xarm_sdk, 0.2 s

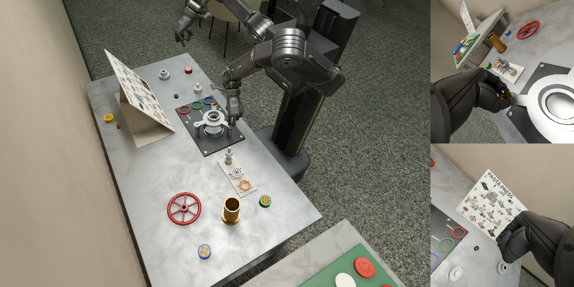R 454 -289 313, 0 0 -100, 100 -2 0, 0, tips 18 37 68, 14 41 105, 5 37 62, -8 34 55, -19 32 50. L 418 63 121, 0 0 -100, -36 -93 0, 10, tips 13 -27 105, 21 -48 106, 5 -50 105, -9 -36 47, -18 -35 42. Base. Camera 831 652 916, -30 -52 -80, -87 50 0
right.set_servo_cartesian([454.0, -289.0, 313.0, -179.8, 0.2, 88.9])
right.set_gripper_position(0)
right.move_thumb(18.2, 37.1, 67.7)
right.move_index(14.4, 40.6, 104.7)
right.move_middle(5.2, 36.8, 62.3)
right.move_ring(-8.3, 33.9, 55.3)
right.move_little(-18.6, 32.2, 50.0)
left.set_servo_cartesian([417.8, 63.0, 121.5, -179.8, 0.1, -21.3])
left.set_gripper_position(103)
left.move_thumb(13.2, -26.7, 104.5)
left.move_index(20.8, -48.3, 105.5)
left.move_middle(5.0, -49.8, 104.8)
left.move_ring(-8.9, -36.0, 47.2)
left.move_little(-18.3, -35.4, 42.4)
base.move(0.0, 0.0, 0.0)

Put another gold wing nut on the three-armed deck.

right.set_servo_cartesian([454.0, -289.1, 313.2, -179.8, 0.3, 88.9])
right.move_thumb(18.2, 37.2, 67.8)
right.move_index(14.4, 40.4, 104.8)
right.move_middle(5.2, 36.7, 62.9)
right.move_ring(-8.3, 33.9, 55.1)
right.move_little(-18.5, 32.5, 50.3)
left.set_servo_cartesian([417.5, 64.0, 117.9, -179.8, 0.1, -21.3])
left.set_gripper_position(0)
left.move_thumb(15.2, -42.4, 99.6)
left.move_index(17.5, -38.0, 101.7)
left.move_middle(4.9, -44.1, 102.6)
left.move_ring(-8.6, -35.8, 47.2)
left.move_little(-18.0, -35.5, 42.3)
base.move(0.1, -0.1, 0.0)
